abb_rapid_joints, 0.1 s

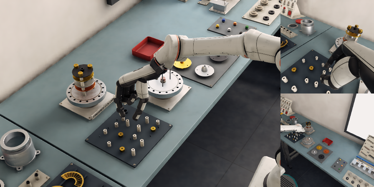R joints 7 5 108 33 51 -50, 630 90 53, -7 42 -91, 99 17 0, 12, tips 21 42 177, 22 90 178, 9 62 106, -14 57 94, -30 55 84. Torso joints 335. Base. Camera 3 968 1079, 41 -63 -66, -86 -51 -5
MoveAbsJ [7.3,5.1,108.3,33.4,50.6,-50.2], vmax, fine, tool0;
g_MoveTo 12.0;
Set_thumb [21.3,42.5,176.6];
Set_index [21.9,90.0,178.0];
Set_middle [8.9,61.6,105.5];
Set_ring [-14.0,57.3,94.0];
Set_little [-30.0,55.2,84.5];
Set_torso [334.6];
Set_base [0.0,0.0,0.0];

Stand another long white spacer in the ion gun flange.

MoveAbsJ [7.0,5.8,108.4,34.2,49.7,-50.6], vmax, fine, tool0;
g_MoveTo 11.9;
Set_thumb [21.8,43.0,176.8];
Set_index [21.6,90.1,177.9];
Set_middle [8.8,61.5,105.6];
Set_ring [-14.1,57.4,93.3];
Set_little [-30.2,55.3,83.9];
Set_base [0.1,0.1,0.0];
